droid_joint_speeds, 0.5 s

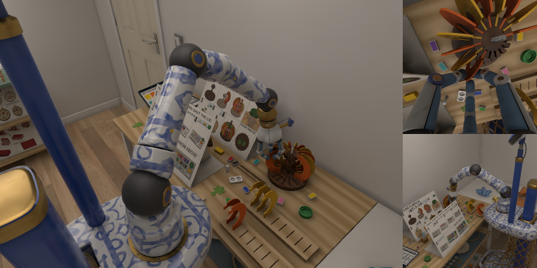R joints -36 48 -36 95 30 41 125, 582 67 117, 12 -9 -99, -72 -69 -2, 14, tips 0 -16 146, 13 7 146, -13 8 146. Torso joints 590. Base. Camera -58 -426 821, 44 67 -60, 80 -59 -6

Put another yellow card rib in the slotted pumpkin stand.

[-0.05, -0.15, -0.09, -0.03, -0.10, 0.18, 0.01, 0.90, 0.000, 0.000, 0.000, 0.000, 0.000, 0.000, 0.000, 0.000, 0.000, 0.000, 0.000, 0.000, 0.000]
